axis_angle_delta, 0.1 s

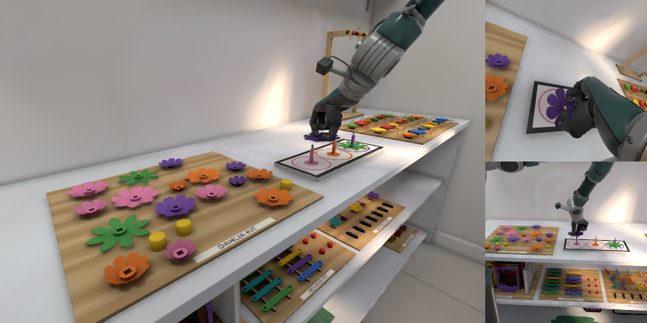R 296 -468 86, 8 10 -99, 77 -63 0, 7, tips 17 30 107, 18 61 108, 6 44 68, -10 42 60, -22 40 54. Base. Camera 100 158 261, 54 -77 -35, -82 -57 -2

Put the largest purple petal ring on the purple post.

position: -0.7 -4.8 0.0; rotation: 0.02 0.09 1.00 0.5; gripper: 0.3; thumb: 0.0 0.2 -0.2; index: 0.0 -0.5 -0.2; middle: 0.0 0.0 0.0; ring: 0.0 0.0 0.0; little: 0.0 0.0 0.0
base: 0.0 0.0 0.0
